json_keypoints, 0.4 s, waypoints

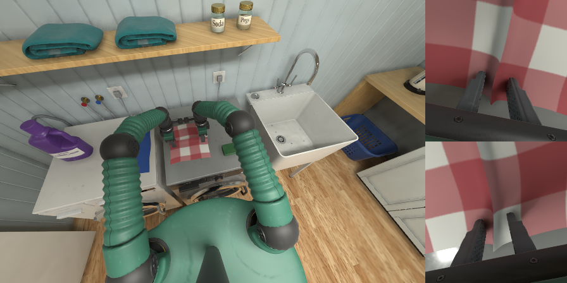R 602 -78 863, 0 0 -100, 100 -4 0, 34. L 609 106 863, 1 0 -100, -100 4 -1, 33. Base. Head -14 58. Camera 97 -17 1624, 51 -13 -85, -24 -97 0
{"right": {"points": [602.3, -77.5, 983.3, 575.6, -76.6, 863.3, 629.4, -78.6, 863.3]}, "left": {"points": [608.3, 106.7, 983.4, 582.4, 107.3, 863.2, 635.8, 105.2, 863.6]}, "base": [0.0, 0.0, 0.000], "head": [-0.247, 1.012]}

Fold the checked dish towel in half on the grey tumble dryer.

{"right": {"points": [600.9, -79.0, 981.7, 583.2, -78.4, 861.7, 618.7, -79.6, 861.7]}, "left": {"points": [607.5, 107.0, 982.2, 590.5, 108.0, 862.1, 625.5, 106.6, 862.3]}, "base": [0.2, 0.0, 0.000]}
